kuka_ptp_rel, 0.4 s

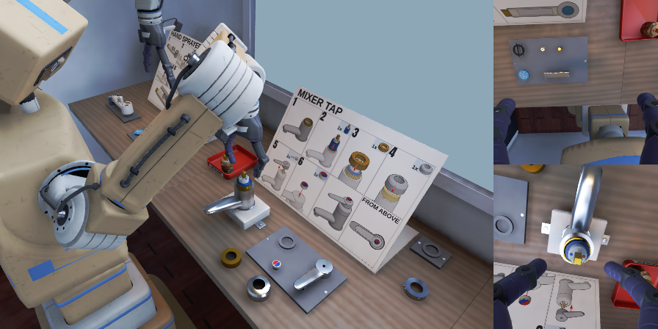R joints 142 21 -121 99 -72 42 63, 399 -216 160, 0 1 -100, -15 99 1, 61, tips 0 -39 146, 0 39 147. L joints 155 1 -126 75 -84 66 -123, 382 148 271, 0 0 -100, 0 -100 0, 126, tips 0 75 146, 0 -74 147. Torso joints 380. Base. Camera -17 -727 677, 50 61 -62, 77 -64 0

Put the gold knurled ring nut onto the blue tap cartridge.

R: PTP_REL {A1 3.44, A2 3.61, A3 -1.95, A4 4.92, A5 0.94, A6 0.59, A7 -14.82}
R: GRIP(61.7)
L: PTP_REL {A1 -0.04, A2 -0.04, A3 -0.06, A4 -0.06, A5 0.02, A6 0.02, A7 -0.04}
